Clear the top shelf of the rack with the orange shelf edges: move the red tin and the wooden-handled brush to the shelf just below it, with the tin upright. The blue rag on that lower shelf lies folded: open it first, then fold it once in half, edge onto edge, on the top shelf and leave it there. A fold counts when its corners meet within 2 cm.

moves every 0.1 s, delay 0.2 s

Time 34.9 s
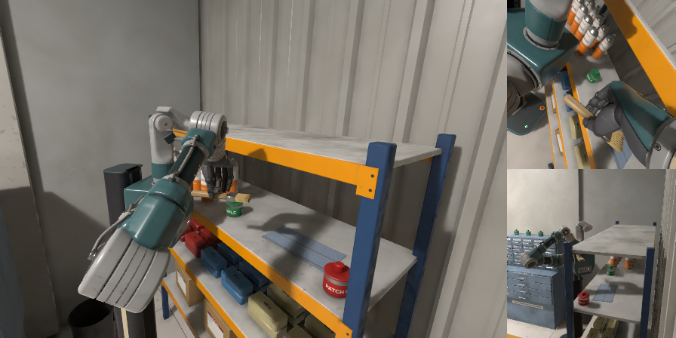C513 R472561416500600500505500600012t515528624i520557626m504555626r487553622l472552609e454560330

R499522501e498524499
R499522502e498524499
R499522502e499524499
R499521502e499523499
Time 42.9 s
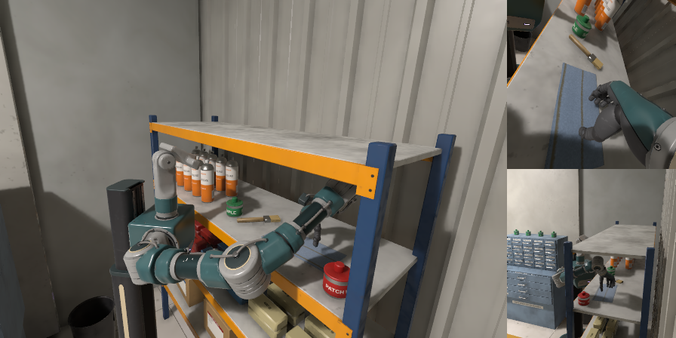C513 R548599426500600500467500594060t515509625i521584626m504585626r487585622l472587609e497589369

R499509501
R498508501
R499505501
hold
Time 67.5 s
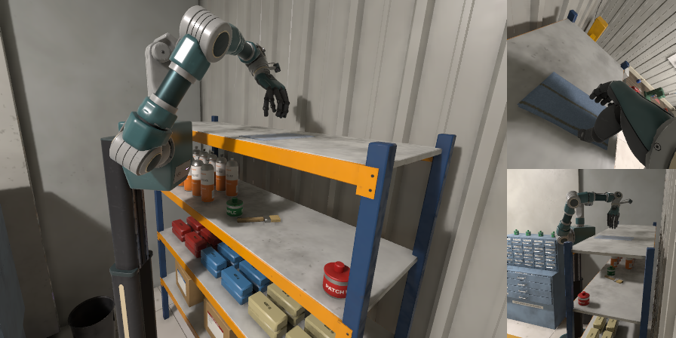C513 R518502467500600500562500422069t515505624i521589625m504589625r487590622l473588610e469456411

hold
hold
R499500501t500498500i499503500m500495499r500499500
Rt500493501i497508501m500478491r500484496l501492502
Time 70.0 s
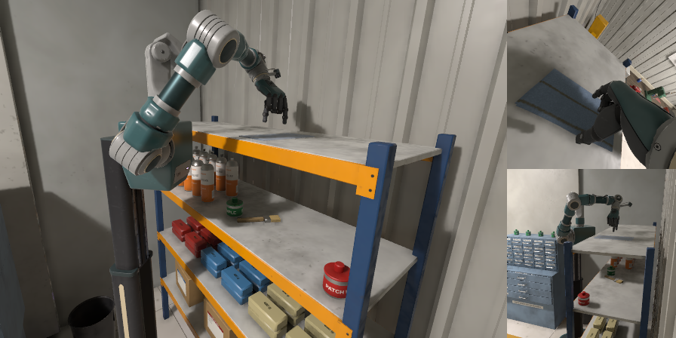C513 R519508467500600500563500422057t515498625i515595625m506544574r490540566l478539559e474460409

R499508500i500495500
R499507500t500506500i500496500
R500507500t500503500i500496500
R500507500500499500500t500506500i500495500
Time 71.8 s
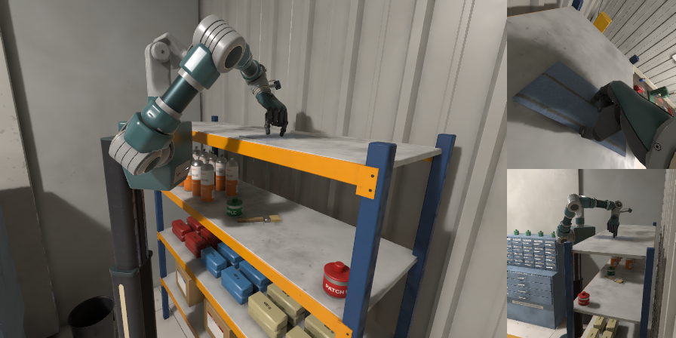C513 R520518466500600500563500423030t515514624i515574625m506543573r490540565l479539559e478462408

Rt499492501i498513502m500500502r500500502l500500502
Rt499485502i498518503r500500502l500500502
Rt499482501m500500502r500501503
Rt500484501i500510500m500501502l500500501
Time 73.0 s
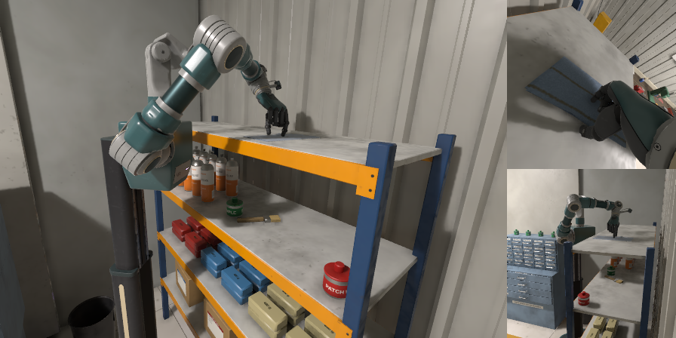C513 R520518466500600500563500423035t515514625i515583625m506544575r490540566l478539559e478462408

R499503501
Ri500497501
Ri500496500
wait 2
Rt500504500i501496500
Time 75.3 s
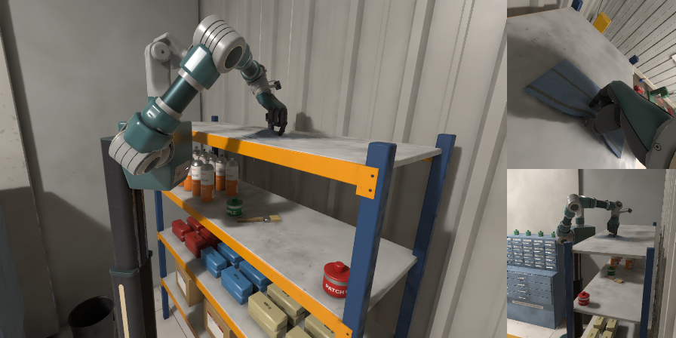C513 R520518466501600500563500423009t515532624i515569625m506544574r490540566l478539559e478462408

Rt499503500i500495500
Rt499504500i500495500
Rt499504500i500494500
Rt500505500i501493500
Rt500505500i501493500
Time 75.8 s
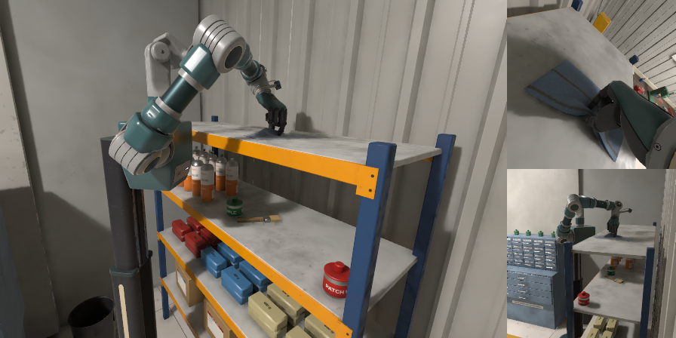C513 R520518466501600500563500423002t515537625i515564626m506544574r490540566l478539559e478462408

Rt500505500i501492499
R498504502t500506500i501492499
Ri501496499
Ri501495499
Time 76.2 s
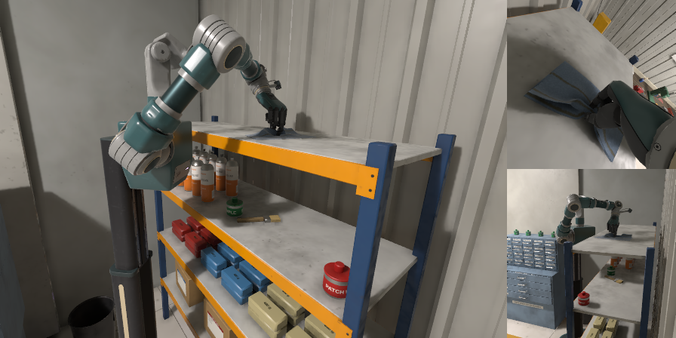C513 R520518466501600500563500423000t515541625i515560626m506544575r490540566l478539559e478462408

Rt501514495i503482495m500500498r500500499l500500499
Rt503528488i506469487m500500497r500500497l501500497
Rt504538481i508460479
Ri508461479m500500497r500500497
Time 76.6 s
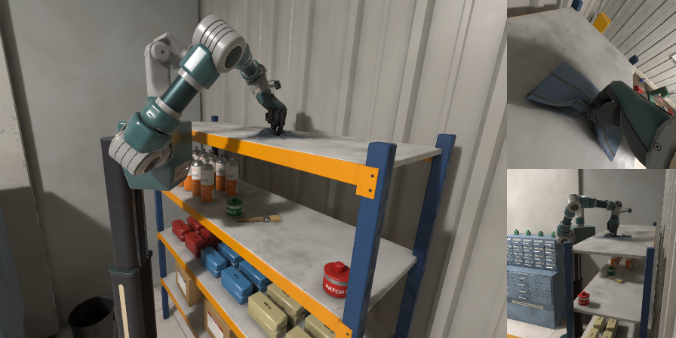C513 R520517466501600500563500423000t515542626i516559627m506544574r490540565l478539559e478462408

Rm500500497r500500497l501501497
Rm500500497
Rm500500497r500500497
Rm500500497r500500497l500500498
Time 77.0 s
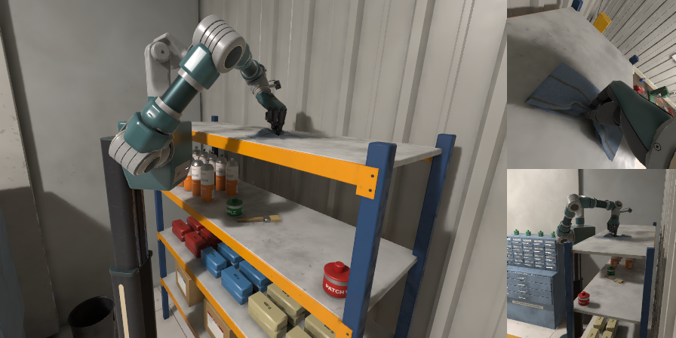C513 R520517466501600500563500423000t515543625i516558627m506544570r490540562l479539556e478462408

R499502500m500500497l500500498
R500496498m500500497r500501497
R502491497m500500497l500501498
R502486496m500500497e495495498
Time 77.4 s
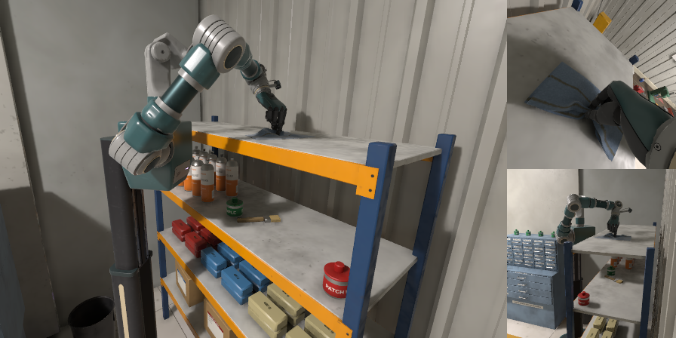C513 R520517466500600500563500423000t515543625i516558627m506544566r491540559l479540553e478462408

R501485496m500501498r499501499e490492500
R500486497l500501499e489491501
R500490499r499502499e492494502
hold
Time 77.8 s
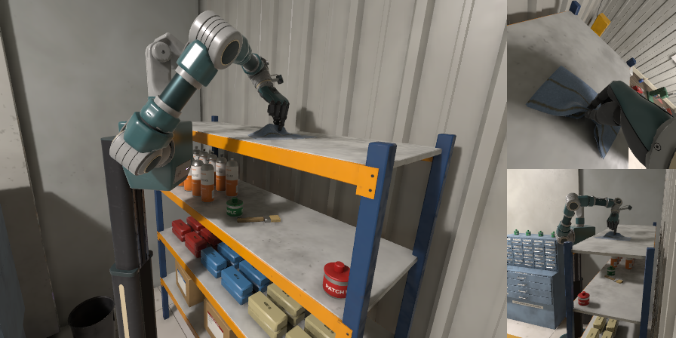C513 R522511464500600500563500423000t515543625i516558627m506545563r490541557l479541551e474459407

hold
hold
hold
hold
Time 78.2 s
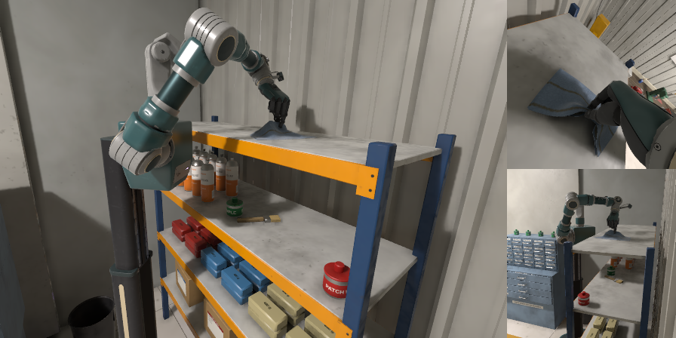C513 R522510464500600501563500423000t515543625i516558627m506545563r490543556l478542551e473459407

hold
R498500500
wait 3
R497506502
R495513505
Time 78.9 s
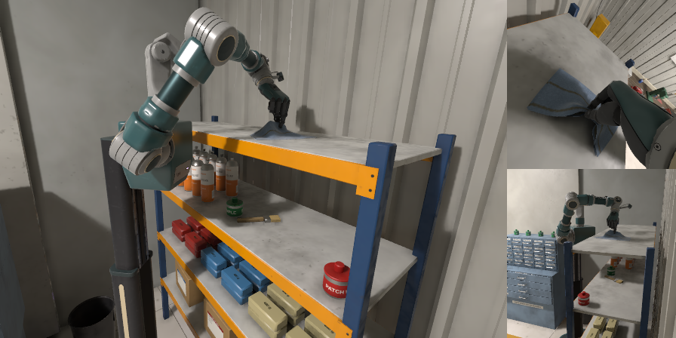C513 R522510464500600501563500423000t515543625i516558627m506545563r490543556l478542550e473459407

R494517506
R495515506i507464482
R496510504t503527488i506469486m500500502r500499502l500499501
R497505502t501512495i503482494m500500504r500498506l501499503
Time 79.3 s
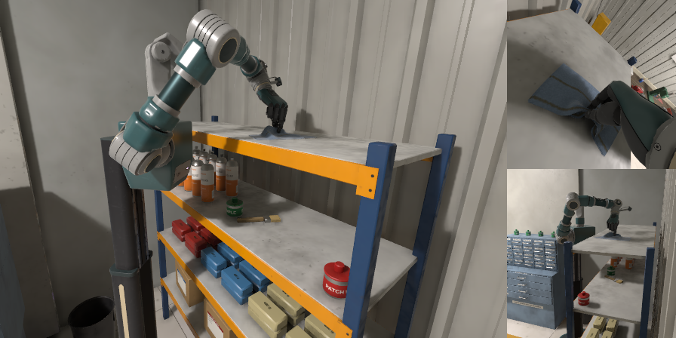C513 R520516465500600500563500423000t515543625i516558627m506545563r490543556l478542550e474459408

R498503501t500494499i500498498m500499506l501498507
R498502501t500490498i500502498m500498508l500499505
Rt500490498i500504498r500500502l500499503
Rt500492498i500505499m500499504r500500502l500500502
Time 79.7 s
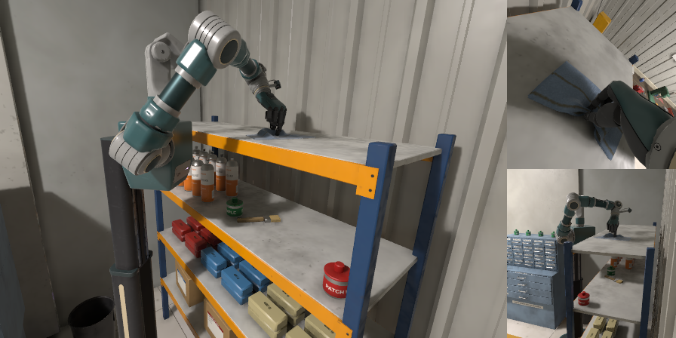C513 R520518466500600501563500423000t515538625i516557626m506544569r490541562l479540556e475460408

Rt500497500m500500502
Rt500498501i499506500r500500502
Ri499504500r500500503l501500502
R499500501t501504499i500498499m500500499r500500501l501500501
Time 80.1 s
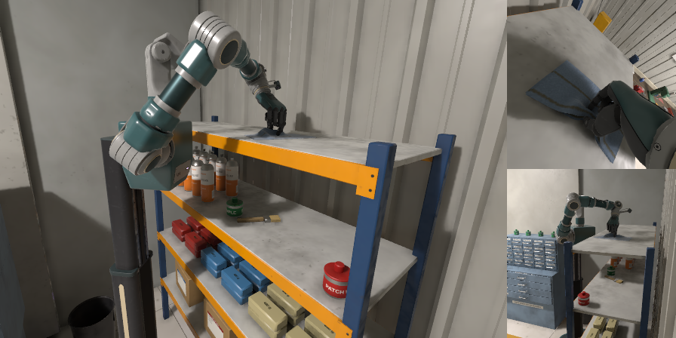C513 R520518466500600500563500423007t515531624i516562624m506543574r490541564l478540558e475460408

Rt501510497i501490498m500500497r500500498l500500498
Rt501515495i502485496l500500497
Rt501514496i502486496m500500497r500500497
R498500501t501510497i502491497m500500498r500500498l501500498
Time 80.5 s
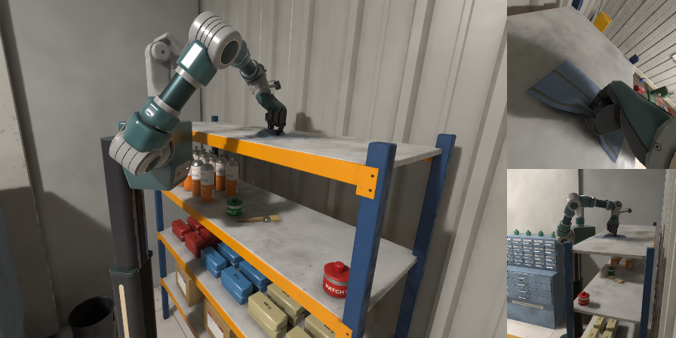C513 R520518466500600500563500423000t516536623i516558623m506543572r490541564l479540558e475460408

Rt501505499i501496499m500500499r500500499l501500500
Rt499497501i499504501m500500502r500500502l500500502
Rt499491501i498510502m500499503r500499503l500500504
Rt499490502i498510502m500499503
Rm500500502r500500502
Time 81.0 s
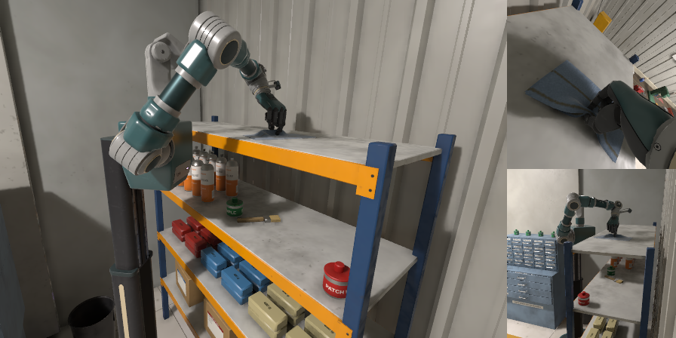C513 R520518466500600501563500423000t516536623i516557624m506543571r490540563l479539557e475460408

Ri499506501m500501502
R499501500t500499500r500501501
Rt500499500i499505501
Rt500497500i500507501
hold
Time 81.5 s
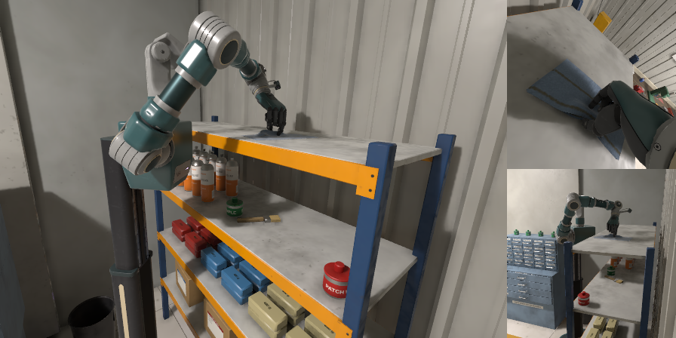C513 R520518466500600500563500423012t515527625i515566625m507544574r490540566l479540560e475460408

Rt500498500
Ri500505500
hold
Rt500498500i499505500
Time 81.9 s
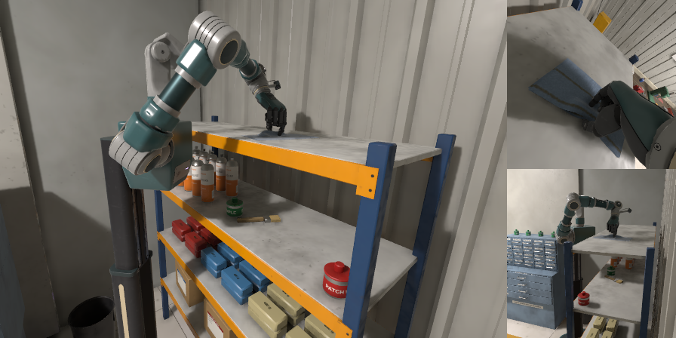C513 R520518466500600500563500423017t515525625i515570626m507544575r490540566l479540560e475460408

Rt500497500i499505500
Rt500496500i499505500
R498502501t500495500i500507500
hold
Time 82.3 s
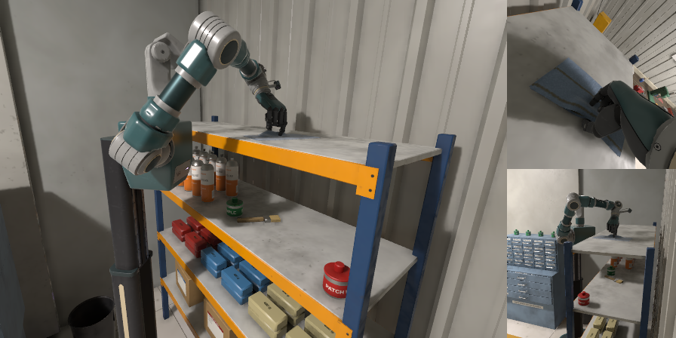C513 R520518466500600500563500423020t515523625i515573625m507544575r490540566l479540560e475460408

hold
Rt500497500i500505500
Rt500497500i500505500
Rt500497500i500505500
Rt501496500i501506500
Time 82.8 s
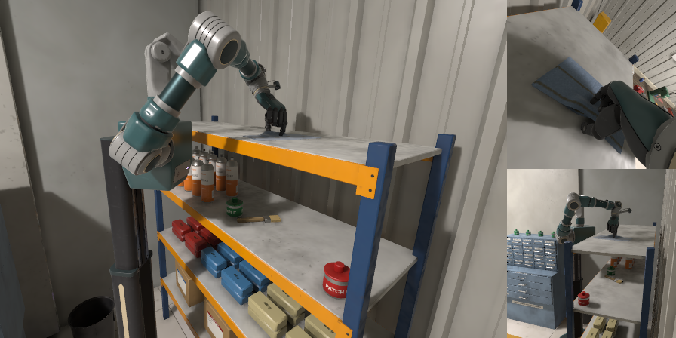C513 R520518466500600500563500423028t515518625i515579625m507544575r490540566l479540560e475460408

hold
hold
Rt500498500i500501501
hold
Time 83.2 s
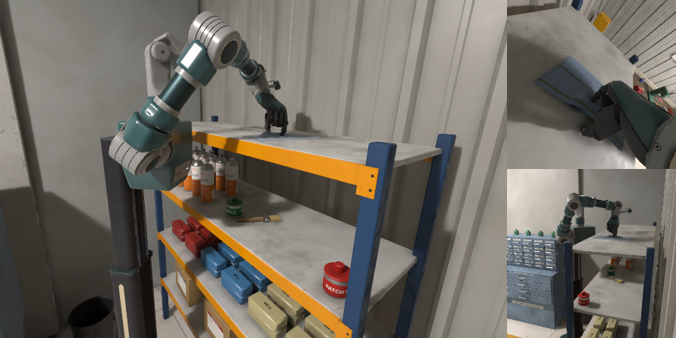C513 R520518466500600500563500423034t515515625i515583625m507544575r490540566l479540560e475460408

Ri500499501
Ri500499500
Ri500498500
R499501500t500501500i500499500
R500493499t500502500i500498500
R501486497500501500500t500510499i500491499m500500498r500500499l500500499
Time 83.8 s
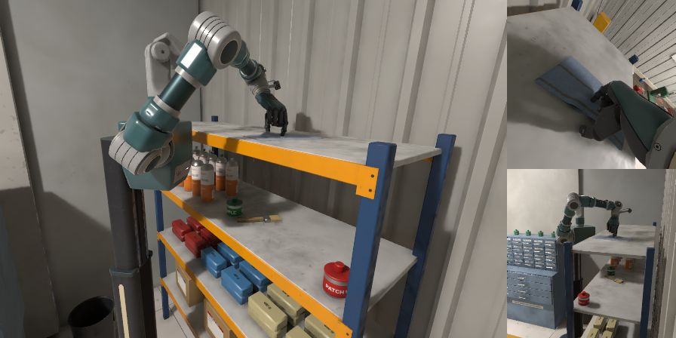C513 R520518466501600500563500423035t515513625i515583626m507544575r490540566l479540560e475460408

R504485490500504500500t500502500i500496500m499500500r500500501l500499500
R508490483500506500500t500506499i500494499m500500499r500499500
R511497479500507500500t500512498i501488498m500500497r500500498l500500498e500500490
R510503480500507500500t500499500i500499500m500500501r500501500l501500500
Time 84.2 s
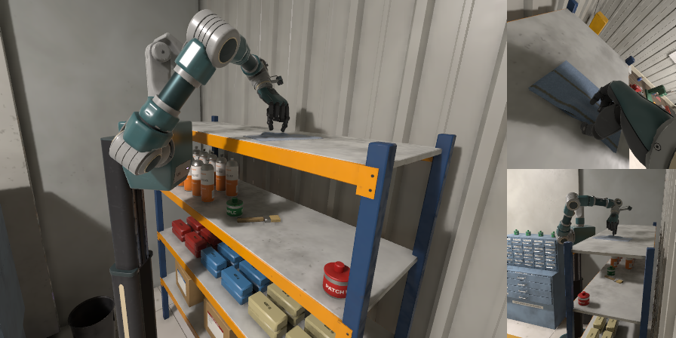C513 R522513462500600500560500420027t515518624i515577625m506544574r490540566l478539560e474460406

R506508487500505500500m500500501r500500501
R501512496
R499512501
R498509502
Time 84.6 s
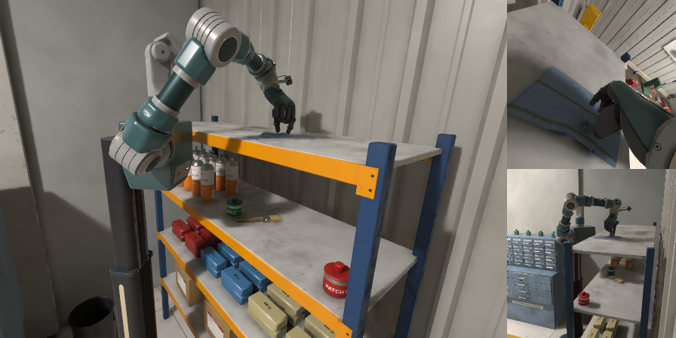C513 R526516456500600500554500416026t515518624i515575625m506544574r490540566l479539559e475460403

hold
hold
R499502501
hold
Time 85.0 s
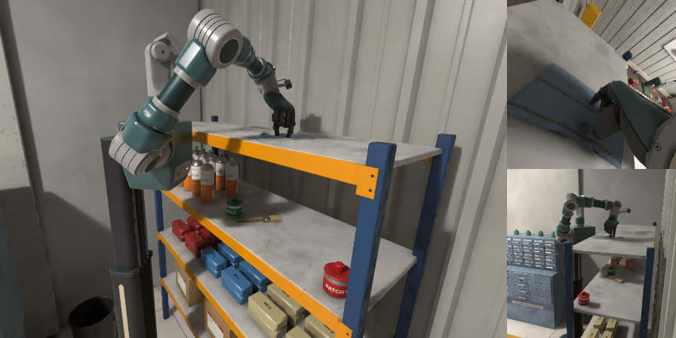C513 R525518456500600500554500416027t515518624i515576625m506544574r490540566l479539560e476461403

Rt500503500i500498500
Rt500505500i500495500
hold
Rt500505500i500495500
Rt500504500i500495500
Rt500504500i500495500
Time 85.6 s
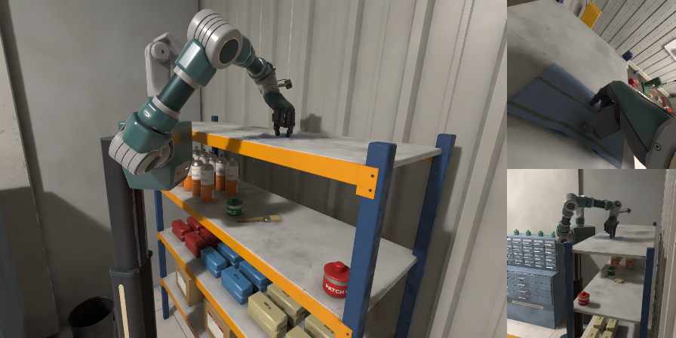C513 R525518456500600500554500416022t515521624i515572625m506544574r490540566l479539560e476461403

Rt500504500i500495500
Rt500505500i500494500
Ri500494500
Rt500505500i500494500
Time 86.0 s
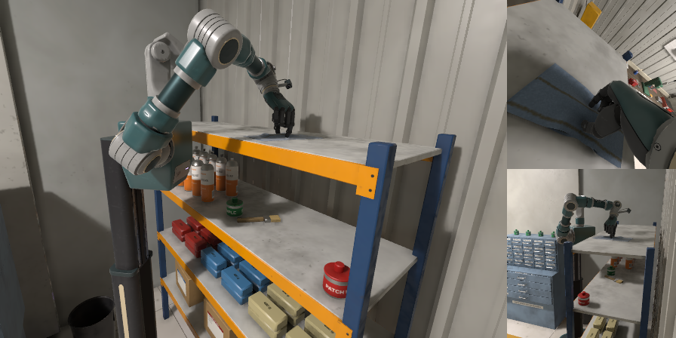C513 R525518456500600500554500416017t515523624i515568626m506544574r490540566l479539560e476461403

Rt500505500i501493500
Rt500506500i501493500
Rt500506500i501492500
Rt500506499i501492499
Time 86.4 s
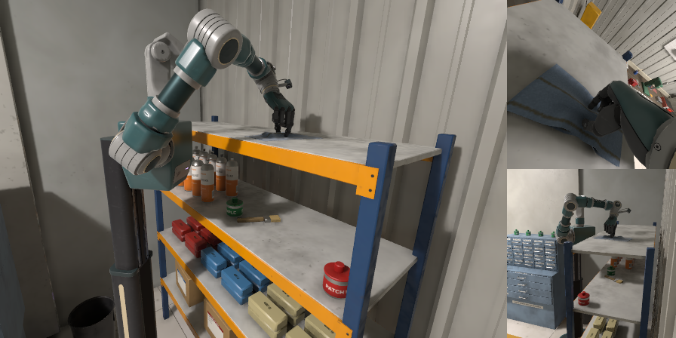C513 R525517456500600500554500416011t515527625i516562626m506544574r490540566l479539560e476461403

Rt500507499i501492499
Rt500507499i501493499
hold
Rt500506500i500495499
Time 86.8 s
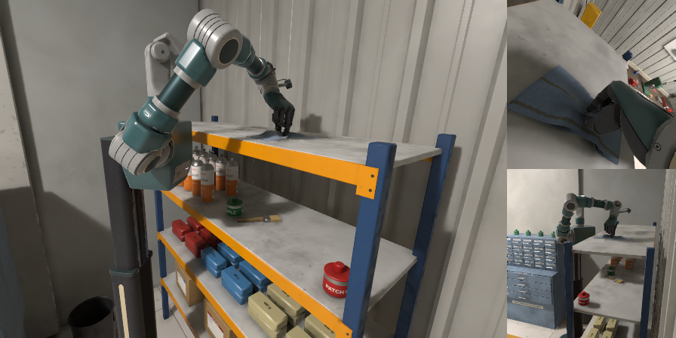C513 R525517456500600500554500416002t515532625i516554626m506544574r490540566l479539560e476461403

Rt500506500i501494499
Rt500502499i500498499
Rt502515495i503486495m500500499r500501498l500500499
Rt503526489i505475488m500500497r500500497l500500497
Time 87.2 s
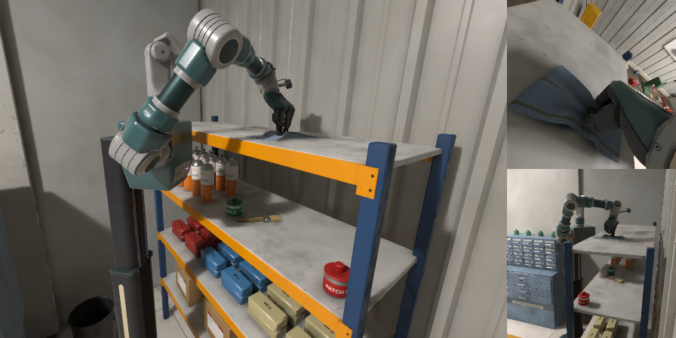C513 R525517456500600500554500416000t515534625i517551625m506544574r490540566l479539560e476461403

Rt504535484i506467481
Rt504536483i504468480m500500497r500500497
Ri506468480m500500497r500500497l501501497
Rm500500497
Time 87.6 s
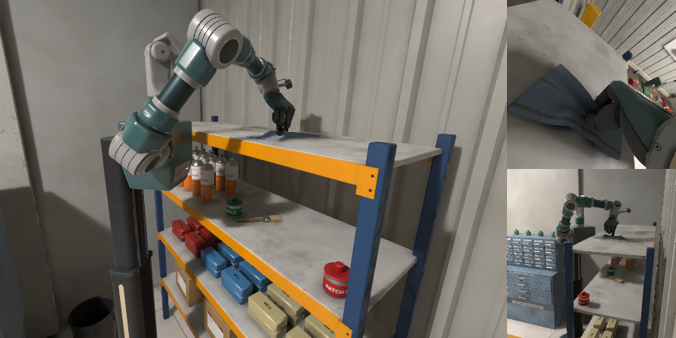C513 R526518456500600500554500416000t514535624i518548625m506544571r490540563l479539557e476461403

Rm500500497r500500497
Rm500500497r500500497l500500498
Rm500500497l500500498
R498500501m500500497r500501497l500500498
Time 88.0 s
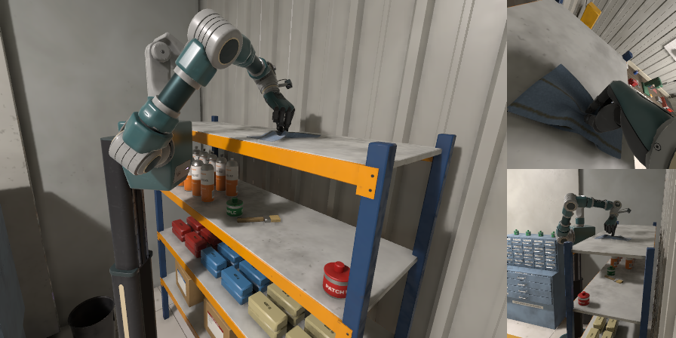C513 R526518456500600500554500416000t514536624i517549625m506544568r490540560l479540554e476461403

R499494499m500500497l500501498
R500489498m500501498
R501485497m500501498r499501499
R501485498l500501499
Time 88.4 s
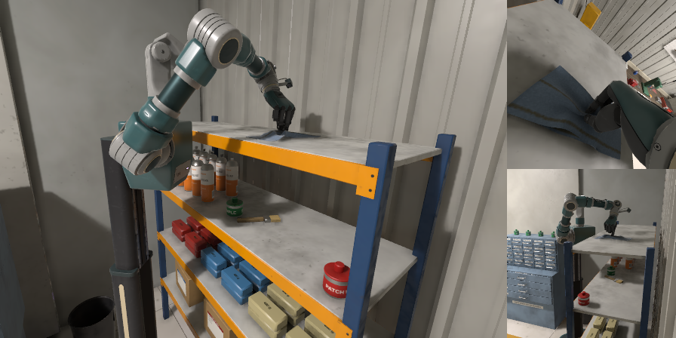C513 R526516455500600500554500416000t514536624i517549625m506544564r491541557l479540552e476461403

R500487498r499502499
R500491499
R499495500
hold
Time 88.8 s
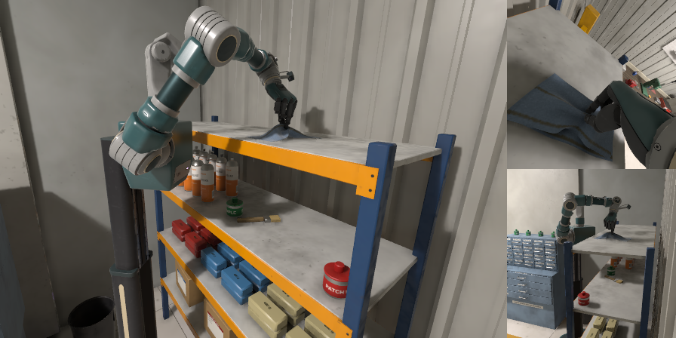C513 R527510454500600500554500416000t514536624i517548625m506545563r490542556l478542551e475460402

hold
hold
hold
hold
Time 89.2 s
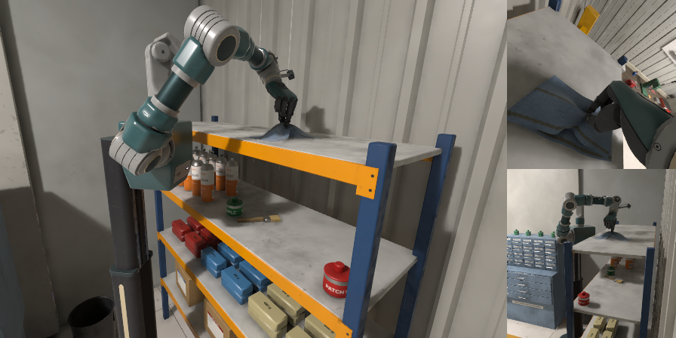C513 R527510454500600500554500416000t513537624i517548625m506545563r490543556l478542551e474460402

hold
R503493495
R507486489500499500500
R510483483e496498490
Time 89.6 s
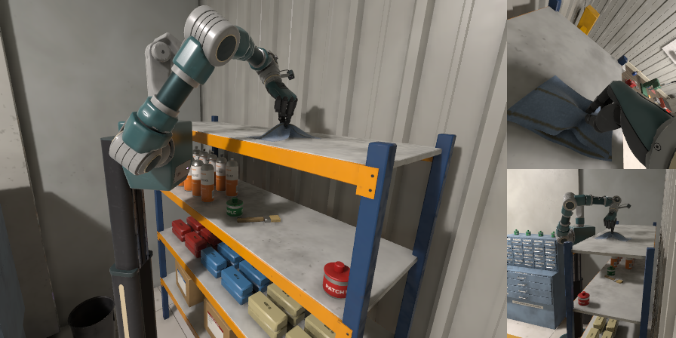C513 R527509454500600500554500416000t512537624i517548625m506545563r490543556l478542551e474460402

R511484480500499500500e496499489
R512487479500499499500
R513492478500498499500
R515498477
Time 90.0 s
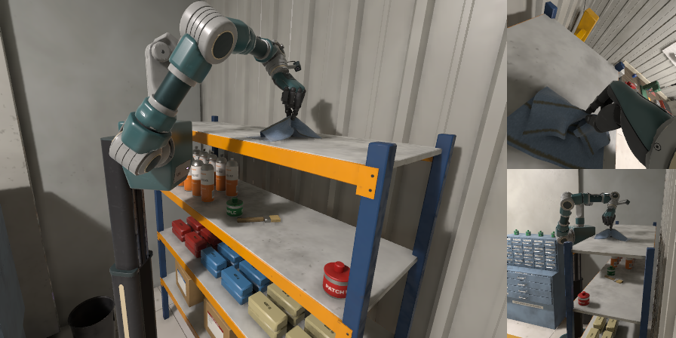C513 R532503446500600500555501417000t511537624i518547624m506545563r490543556l478542551e473459398

R515503477
R514508478499500500500
R512511479
R511513481
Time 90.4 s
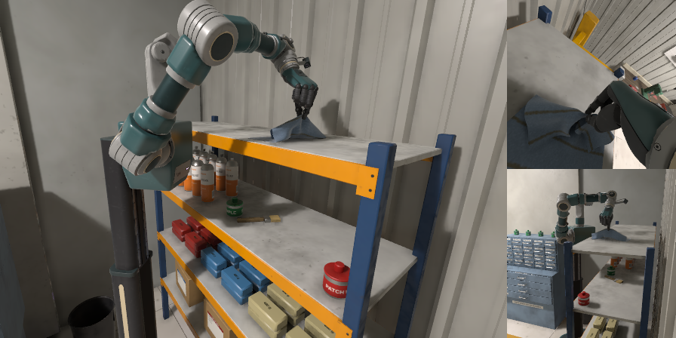C513 R539503434500600500556500417000t510537624i518547624m506545563r490543556l478542551e474462389

R511513482e503506487
R510514483e502506489
R509515484
R507514487
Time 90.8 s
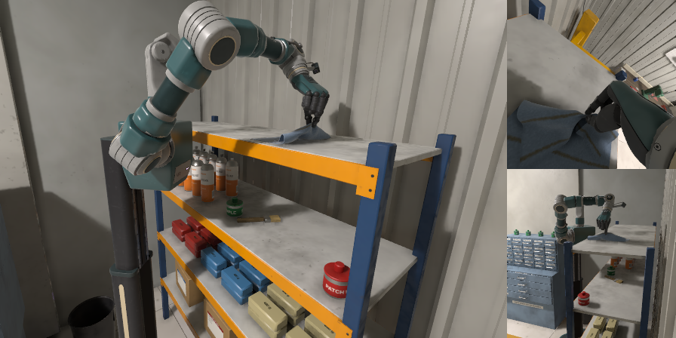C513 R544508427500600500557500418000t510537624i518547624m506545563r490543556l478542551e476464385

R506511489
R503506494
hold
hold
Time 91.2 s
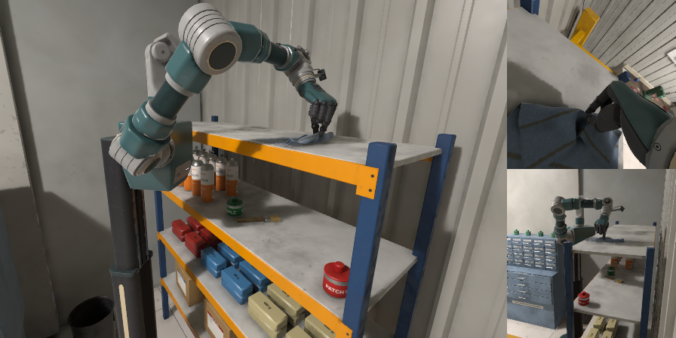C513 R548514421500600500556500417000t510537624i518546624m506545563r490543556l478542551e477467380

hold
R499500502
hold
R500500502
hold
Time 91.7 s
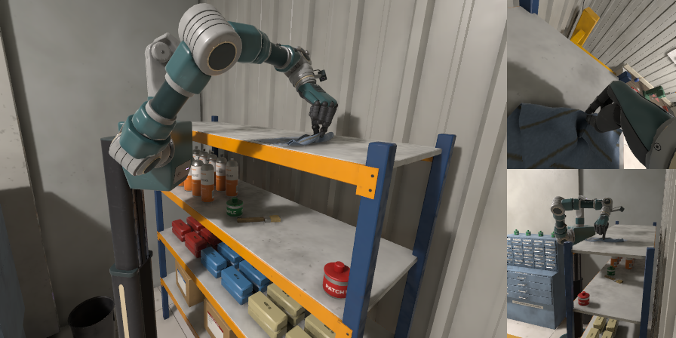C513 R548514421500600500557500417000t510537624i518546624m506545563r490543556l478542551e477467380

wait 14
Rt509530487i505474485m500500501r500500501l500500501
Rt507514495i501493495m500499505r500499502l501498502
Rt506494500i498518502m500499509r500498505l501498505
Rt506487501i498523502m500501508r500498508l501498507
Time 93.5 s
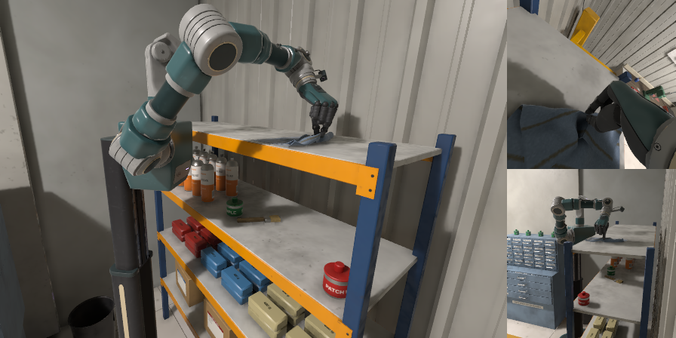C513 R548514421500600500556500417000t509537624i518546624m506545563r490543556l478542551e477467380

Rt507484501i497524501m500500506r500499507l500499506
Rt502489501i499513500m500500502
Rt500496500i499503499m500500501r500500502l500500502
Ri500499500m500499501
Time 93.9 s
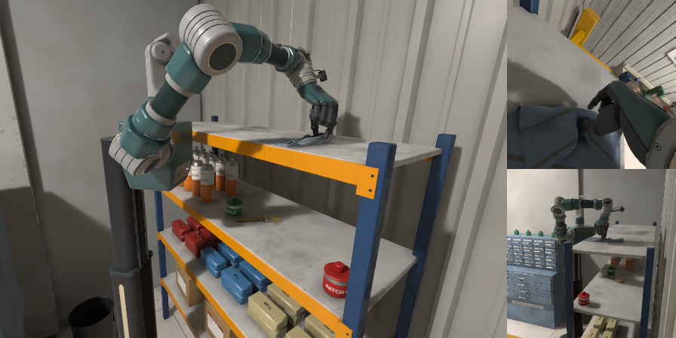C513 R548514421500600500556500417013t515528624i516566626m506545572r490540564l479539558e477467380

Rt500501500
Rt500501500
Ri500499500m500500501
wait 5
R498499502
hold
hold
hold
R498489502500498500500
